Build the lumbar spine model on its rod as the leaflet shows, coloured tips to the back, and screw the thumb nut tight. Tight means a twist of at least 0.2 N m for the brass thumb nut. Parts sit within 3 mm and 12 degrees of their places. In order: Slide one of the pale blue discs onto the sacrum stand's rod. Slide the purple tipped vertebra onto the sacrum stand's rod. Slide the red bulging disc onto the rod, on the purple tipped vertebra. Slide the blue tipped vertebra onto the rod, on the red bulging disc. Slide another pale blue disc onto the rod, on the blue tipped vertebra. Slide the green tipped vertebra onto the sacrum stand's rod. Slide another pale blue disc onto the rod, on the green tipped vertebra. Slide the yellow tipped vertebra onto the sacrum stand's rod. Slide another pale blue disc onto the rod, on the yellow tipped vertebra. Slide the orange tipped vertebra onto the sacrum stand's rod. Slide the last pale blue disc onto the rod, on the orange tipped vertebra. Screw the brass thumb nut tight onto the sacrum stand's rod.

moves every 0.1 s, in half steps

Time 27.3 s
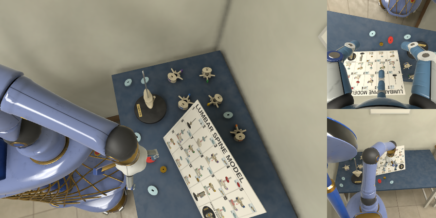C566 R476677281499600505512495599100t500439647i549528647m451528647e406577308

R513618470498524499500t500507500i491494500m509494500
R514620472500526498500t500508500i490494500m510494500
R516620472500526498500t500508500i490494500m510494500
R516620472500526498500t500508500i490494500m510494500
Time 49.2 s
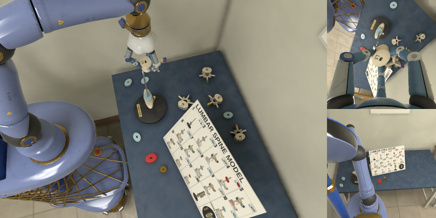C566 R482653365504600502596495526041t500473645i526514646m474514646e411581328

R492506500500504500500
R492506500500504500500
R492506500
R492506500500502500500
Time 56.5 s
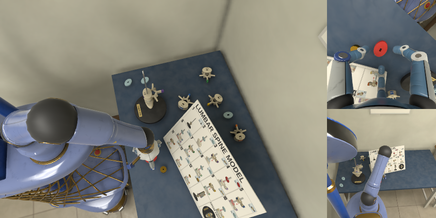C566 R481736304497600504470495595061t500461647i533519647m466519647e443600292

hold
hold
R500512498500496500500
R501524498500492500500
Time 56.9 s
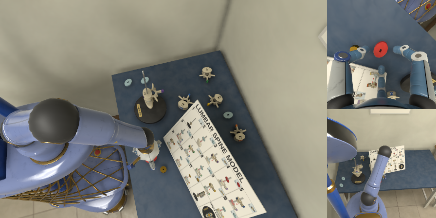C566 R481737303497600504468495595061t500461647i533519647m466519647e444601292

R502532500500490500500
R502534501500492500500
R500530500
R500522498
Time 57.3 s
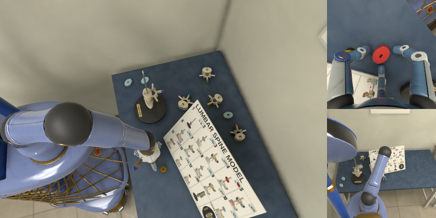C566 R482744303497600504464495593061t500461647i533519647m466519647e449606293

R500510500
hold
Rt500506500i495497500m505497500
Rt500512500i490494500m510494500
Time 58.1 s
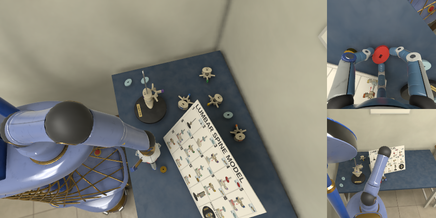C566 R482744303497600504464496593042t500472648i525514647m475514647e449606293

Rt500507496i492496496m508495496
R500498500t500511496i489494495m511494495
R500480500
R501454504500504500500t500510497
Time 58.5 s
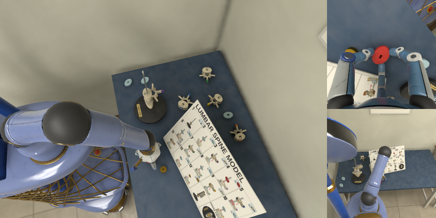C566 R482741303497600504464496593040t500473647i524515646m476515646e448605293

R500430510500512500500
R504414524500524500500
R507402539500538500500
R510398551500548502500
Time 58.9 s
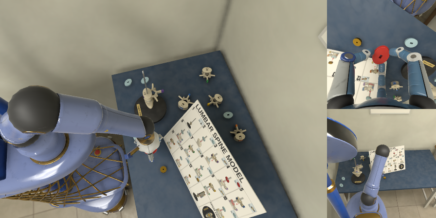C566 R483722310499600504486496599040t500473647i524515646m476515646e437594296

R512396559502554501500
R512400561502558501500
R513398563500558502500
R511400563500556502500
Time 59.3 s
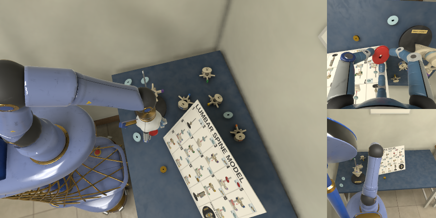C566 R484700323501600504528496596040t500473647i524515646m476515646e425585304

R511400565502558500500
R510400568502558500500i491493496m509492496
R510402568500556502500
R510402569500556502500
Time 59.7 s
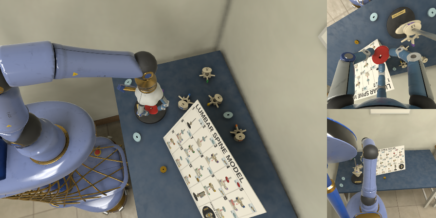C566 R486678337503600504566495575040t500472647i524514646m476515646e417581311

R505404573500558502500
R498410577502556500500
R492418580502554500500
R489434575500548502500
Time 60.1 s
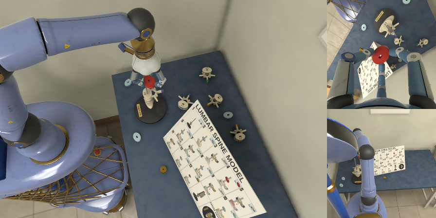C566 R484659354504600503590495543040t500472647i523514646m476515646e415580316

R489450566500540502500
R492472551500530500500
R493494532500520500500i492492497m509492496
R498506517
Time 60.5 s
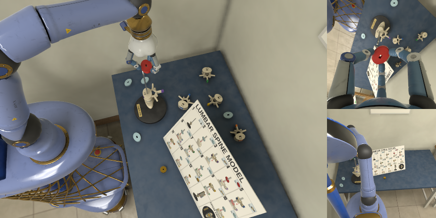C566 R482655364504600502597496524040t500472647i524514646m476515646e416581320

R499504506502502500500
hold
hold
hold
hold
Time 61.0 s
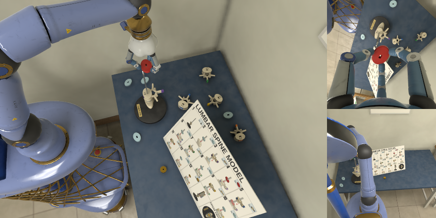C566 R482655365505600502597495524040t500472647i524514646m476515646e416581320

hold
Rm508491496
hold
hold
R498502500
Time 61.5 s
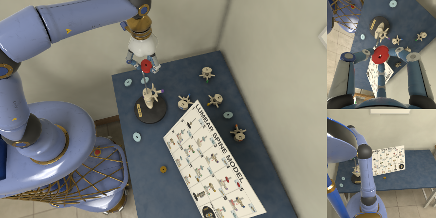C566 R482655365505600502597495524040t500472647i524514646m476514646e416581320

R494504499500502500500
R492506500
R492506500500502500500
R492506500
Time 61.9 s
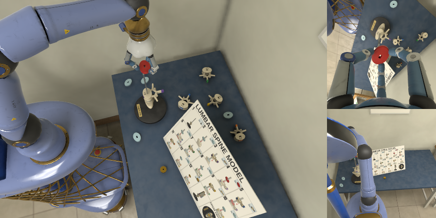C566 R481656365505600502597495523040t500472647i523514646m476514646e415581320

R492506500500502500500
R492506500
R492508500500502500500
R494510499
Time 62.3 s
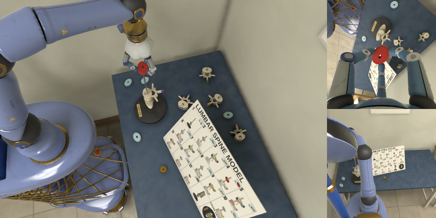C566 R479658365505600502598495521040t500472647i523514646m476514646e414580320

R496510499
R498510500
R500510500t500510496i493493497
R500510500
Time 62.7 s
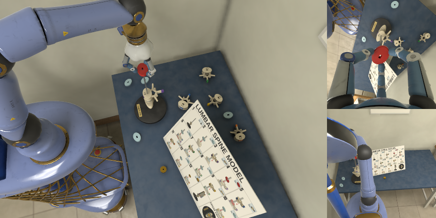C566 R478660365505600502598495521040t500472647i524514646m476514646e414580320

R500510500
R500512500
R500512500
hold
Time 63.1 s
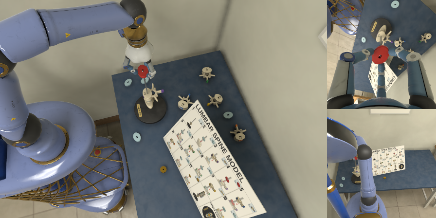C566 R478663365505600502598495521040t500472647i524514646m476514646e415580320

R500502500
hold
hold
hold
R500508498t500510497i495494498m506492498
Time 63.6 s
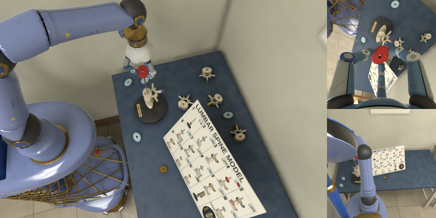C566 R478663365505600502598495521040t500472647i524514646m476514646e415580320

R500520498t500509497i496494498m505493498
R498526499503500493500i497495498
R498528500505500485500t500508497
R495528497505502478500m504494498
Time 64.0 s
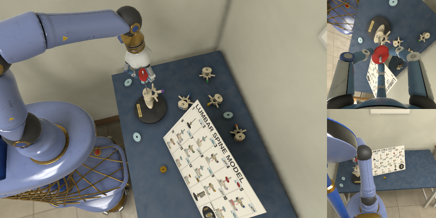C566 R478670365512599504597487521040t500471647i525513646m476513646e413580320

R495530497506502474500m504495498
R495532497507500470500i497496499
R497534497507500470500t500508498m503494498
R497534497507500470500
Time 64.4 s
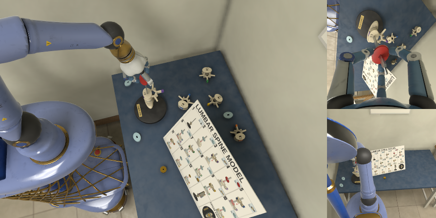C566 R478677365533594509592466519041t500471647i526513646m476513646e404577318

R497534497507500470500i496496499
R497542497506500474500m502496499
R498552499504500481500i494496498
R498564500504500489500
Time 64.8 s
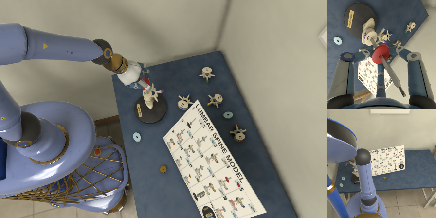C566 R478687364549586513585450517041t500471647i526513647m475512646e402577319

R499568502
R500560502
R500546500m505498499
R500534498
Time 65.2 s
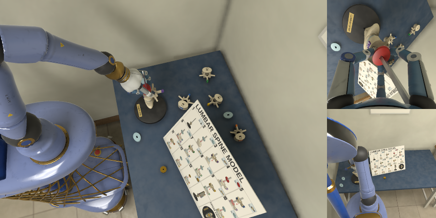C566 R478699365549586513584449517040t500473646i525514647m475513646e409579325

R500522500t500504499i496495499m504498499
R500510500500498500500t500501499i498498499m501499499
Rt500498501i499498500m499499500
Rt500497501i500498499
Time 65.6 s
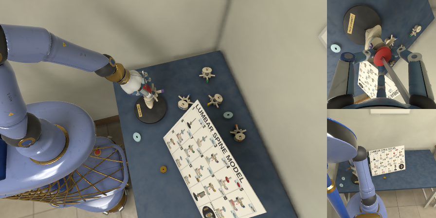C566 R478701364549586514584449518042t500475645i526517647m473514647e410580327

Rt500495501i501498499m498499499
Rt500494501i502498499m498500499
Rt500489502i505500500m495502500
Rt500483502i508503499m492505500
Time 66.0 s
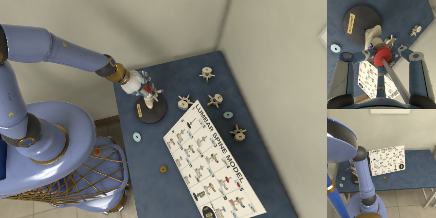C566 R478701364549586514584449518047t500473644i530517647m470515646e410580327

Rt500481503i508504500m495505501
Rt500489501i503502500
Rt500500501
Rt500504500i498500500
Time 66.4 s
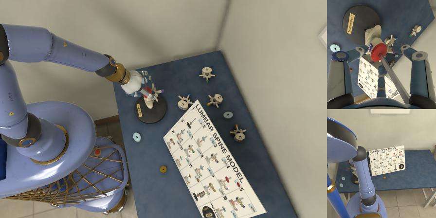C566 R478701365549586514584449518065t500458647i535520647m466519647e410580327

hold
R500500500i499500500
hold
hold
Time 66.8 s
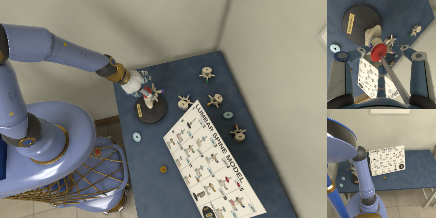C566 R478701365549586514584449518063t500461647i534520647m466520647e410580327

R502482500
R500460500498498499500
R495436497491486498500
R495422495484470500500
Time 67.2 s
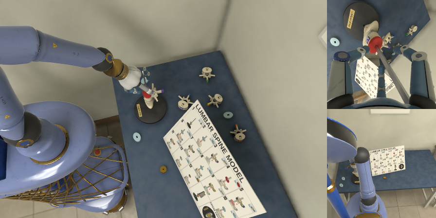C566 R478691364549586513582449526063t500461647i534520647m466520647e406578322

R499422496474448502500
R508434500465430506500t500501500i499499500m501500500
R520454506463424509500
R531474511464424513500
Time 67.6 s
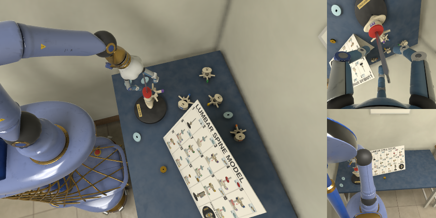C566 R481678364538592513558465574061t500462647i533519647m466520647e401576317

R543490515467422516500
R549502517471420517500
R552512521476420518500e599536501
R555518522477420518500e603548502
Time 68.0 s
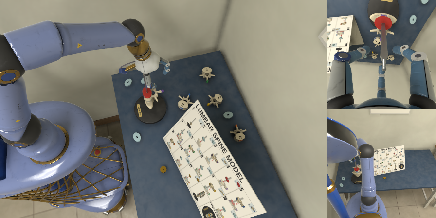C566 R491679367517598510506489599061t500462647i533519647m467520647e419582318

R557528523481420517500e602558505
R557536525485418514500
R558544527489416513500
R556552530492416510500
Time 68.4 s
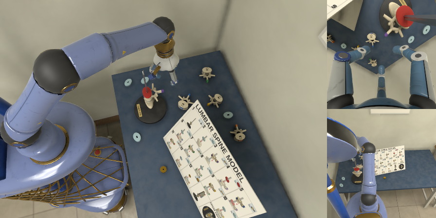C566 R504687373501600504447497585061t500462647i533519647m467520647e441597320

R556564528496416507500
R555574522497416505500
R554586512499416502500
R549598499500420500500
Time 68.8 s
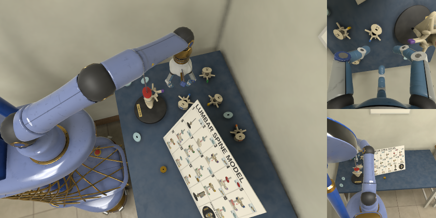C566 R517705378494600500407494537061t500462647i533519647m467520647e457617325

R537602473501434498500
R523600449501452496500
R509590444501472496500
R499578451501486498500
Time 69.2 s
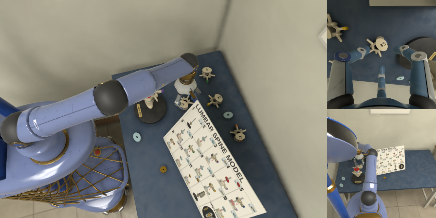C566 R521726368495600499400495506061t500462647i533519647m467520647e463628320

R497560468
R498538484
R499518494
hold
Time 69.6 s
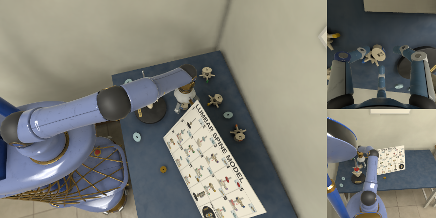C566 R521733365495600499400495504061t500462647i533519647m467520647e465631317

R500500500
hold
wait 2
R499510506500498500500
R499522513500496500500
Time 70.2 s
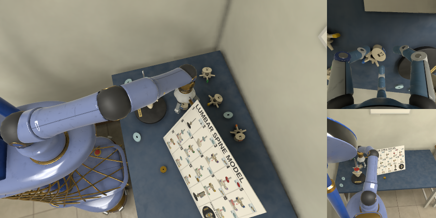C566 R521734366495600499400495504061t500462647i533519647m467520647e465632318

R499530513500496500500
R498532509500496500500
R499530506
R500522502
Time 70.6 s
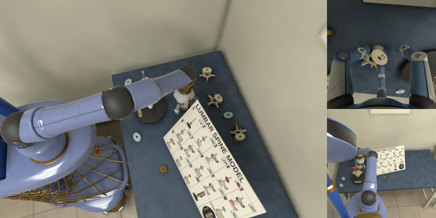C566 R520741368495600499400495501061t500462647i533519647m467520647e466637320

R500512500
hold
hold
Rt500503500i497499500m503498500
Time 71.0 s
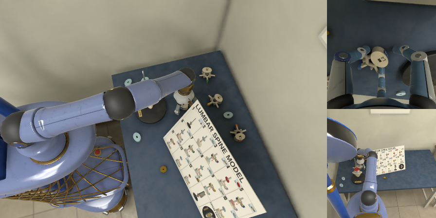C566 R520743368495600499400495501061t500462647i533519647m467520647e466638321

Rt500509500i493496500m508495500
Rt500513500i490494500m511493500
Rt500513500i490494500m511493500
Rt500501499i495497500m502499499
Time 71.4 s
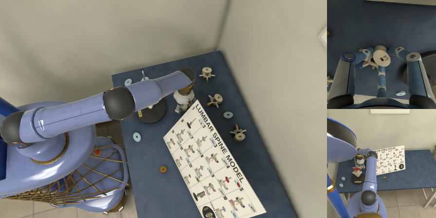C566 R520742368495600499400495501041t500472648i523513647m474516648e466638320

Rt500503498i498499498m505495497
Rt500506497i495497497m509492495
Rt500509497i493496497m511491495
hold
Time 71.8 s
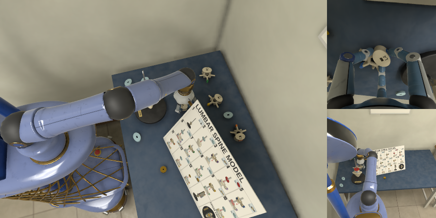C566 R520743368495600499400495501039t500471647i522512645m475516647e466638320

R500496500t500509497i494498498
R502482500
R500462500
R496436507
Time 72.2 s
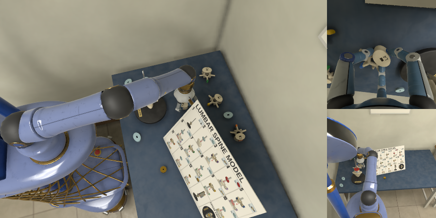C566 R520737368495600499400495501039t500472647i521512645m475516647e466635320

R492416516500502500500e486456495
R484400528500508500500
R477390534500512500500m509490496
R473386533500518502500
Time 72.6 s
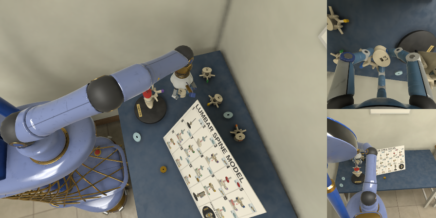C566 R516714374496600499400496508039t500472647i521513645m475515647e461623320

R472386527500522502500
R469386516500526502500
R466384506499532502500
R463384499499536502500
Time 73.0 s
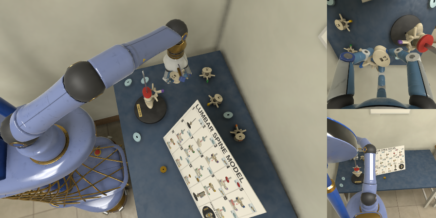C566 R510689377496600500405496530039t500472647i521513645m475515647e452609321

R461386493500536502500
R455386484500536502500i496497498
R448392479500536502500
R441402477499536502500
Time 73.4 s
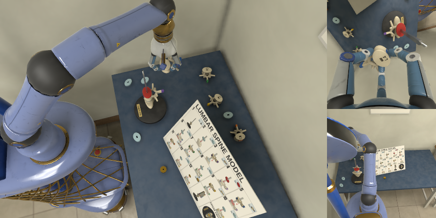C566 R499665373496600502416496554039t500472647i521512645m475515647e440595318

R436410472499536502500
R438430474500530502500
R447452476500524502500
R463478482499518502500
